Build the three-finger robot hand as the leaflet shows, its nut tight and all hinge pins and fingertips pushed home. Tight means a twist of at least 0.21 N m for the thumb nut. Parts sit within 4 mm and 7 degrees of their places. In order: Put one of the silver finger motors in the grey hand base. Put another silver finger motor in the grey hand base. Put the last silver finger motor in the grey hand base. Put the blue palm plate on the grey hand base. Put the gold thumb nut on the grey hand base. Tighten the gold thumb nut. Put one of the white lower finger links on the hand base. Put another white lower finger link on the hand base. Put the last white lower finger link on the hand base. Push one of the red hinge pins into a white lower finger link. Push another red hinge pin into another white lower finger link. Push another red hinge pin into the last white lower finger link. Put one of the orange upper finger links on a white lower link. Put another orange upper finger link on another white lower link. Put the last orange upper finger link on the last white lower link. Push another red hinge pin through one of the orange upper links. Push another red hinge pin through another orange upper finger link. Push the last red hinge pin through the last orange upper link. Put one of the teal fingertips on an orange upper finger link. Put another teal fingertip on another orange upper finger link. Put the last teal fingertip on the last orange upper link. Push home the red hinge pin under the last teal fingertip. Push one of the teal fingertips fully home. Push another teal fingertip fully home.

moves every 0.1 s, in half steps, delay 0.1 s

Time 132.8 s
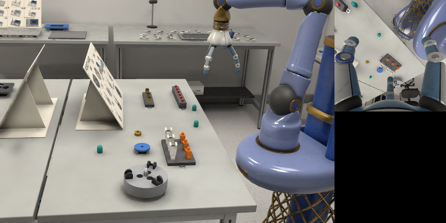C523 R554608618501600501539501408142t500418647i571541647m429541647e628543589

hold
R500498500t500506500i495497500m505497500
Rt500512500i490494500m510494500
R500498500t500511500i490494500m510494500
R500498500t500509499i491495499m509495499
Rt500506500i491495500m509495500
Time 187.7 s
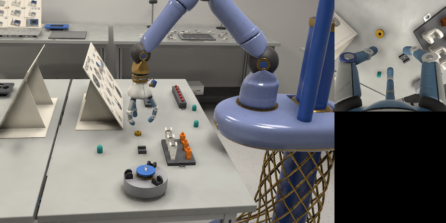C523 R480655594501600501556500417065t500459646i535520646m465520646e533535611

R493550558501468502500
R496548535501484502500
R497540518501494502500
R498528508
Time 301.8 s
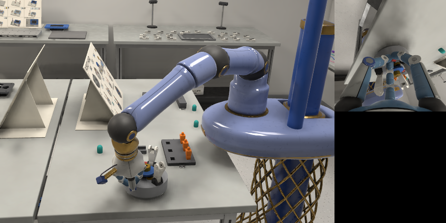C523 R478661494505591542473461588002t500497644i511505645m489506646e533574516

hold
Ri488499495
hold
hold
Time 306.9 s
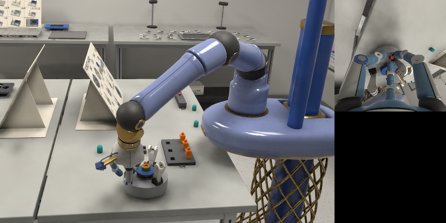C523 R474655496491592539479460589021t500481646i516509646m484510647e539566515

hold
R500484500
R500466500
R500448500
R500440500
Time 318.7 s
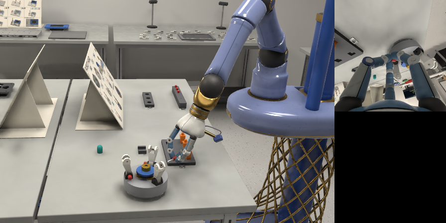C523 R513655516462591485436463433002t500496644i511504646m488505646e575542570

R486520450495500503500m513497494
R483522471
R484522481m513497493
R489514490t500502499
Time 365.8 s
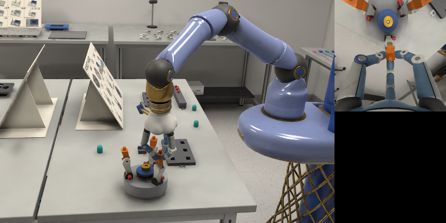C523 R502638496506599510598492520013t500483646i516509646m493504642e543552551

hold
hold
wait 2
R503502501496500505500
R504506502495502510500
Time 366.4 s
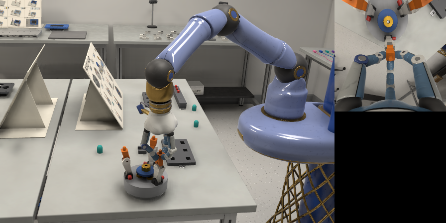C523 R502638496506599510598493520013t500483646i516509646m493504642e544552552

R505508504495502510500
R504510502494500506500
R502508499
R502504499497500499500
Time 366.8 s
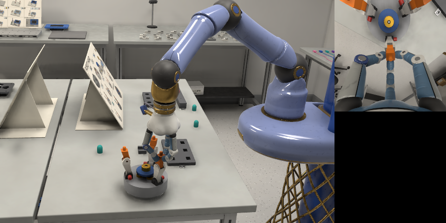C523 R503640496500600505598499520013t500483646i516509646m493504642e545549554

R502502499
R503502501498500497500
R501504502
hold
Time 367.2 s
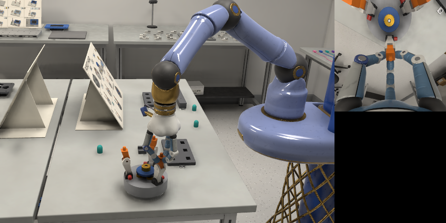C523 R503641496501600504598498520013t500483646i516509646m493504642e544549554

R500502500
hold
Rt500506497m501499499
hold
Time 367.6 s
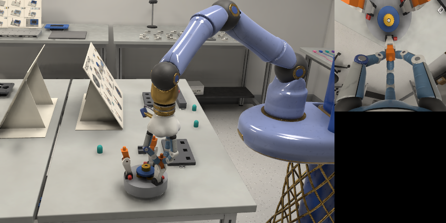C523 R503641496501600504598498520013t500483646i516509646m493504642e544549554

hold
hold
hold
Rt500504499i496495498m500499500
R500500500t500501500i499499500m500499500
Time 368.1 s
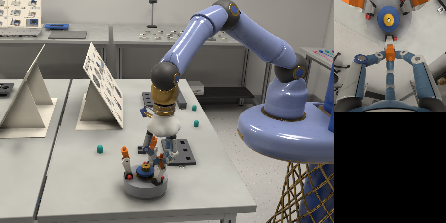C523 R503641496501600504598498520013t500483646i516509646m493504641e544549554

Rt500499500i501500500m499501500
Rt500499500i501501500m499501500
Rt500498499i502501499m498502500
Rt500497499i502501499m497502500
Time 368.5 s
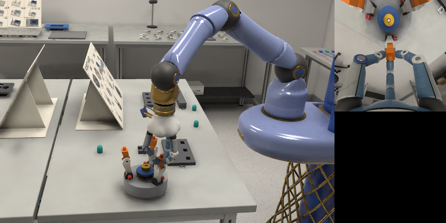C523 R503641496501600504598498520017t500481646i517510647m492505642e544549554

Rt500492500i507504500m490506502
Rm488507504
Rm489507504
Rm492504503
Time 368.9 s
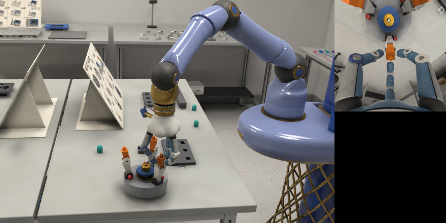C523 R503641496501600504598498520035t500473646i524514646m481511645e544549554

R500488500t500499500m496503501
R500474500m497501501
R500462500
R500456500
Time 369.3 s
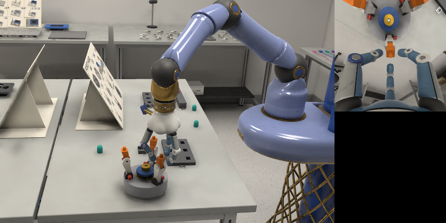C523 R503637496501600504598498520039t500472646i524514647m476513646e545548555

R500460500m499501500
R500470500
R500482500
hold
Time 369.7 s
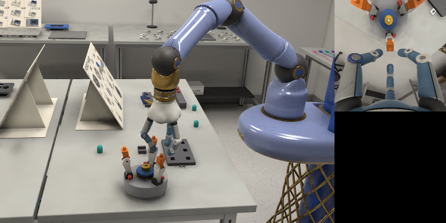C523 R503630496501600504598498520040t500472646i524514647m476514646e547545555

hold
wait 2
R501488502
R501478502
R501476502
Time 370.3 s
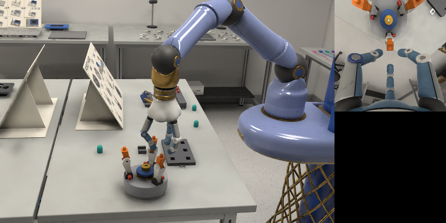C523 R503629496501600504598498520040t500472646i524514647m475514646e547544556

R502482499
R502488499
hold
R500498500
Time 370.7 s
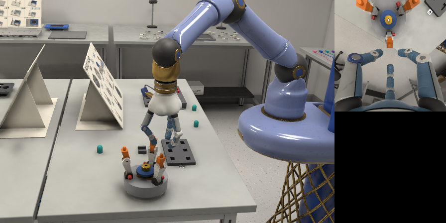C523 R504625496501600504598498520040t500472646i524514647m475514646e548544556

R498498501
hold
hold
hold
B497498500
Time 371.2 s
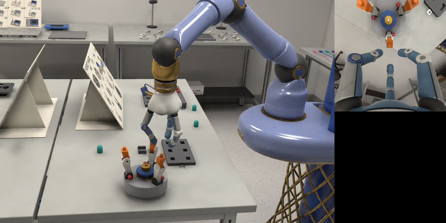C523 R503625496501600504598498520040t500472646i524514647m475514646e548544556

B490492500
B480483500
B472475500
B468472500
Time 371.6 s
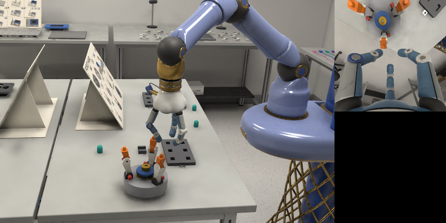C523 R510625503502600504598498520040t500472646i524514647m475514646e554544563

B469473500
B473476499
B481483499
hold
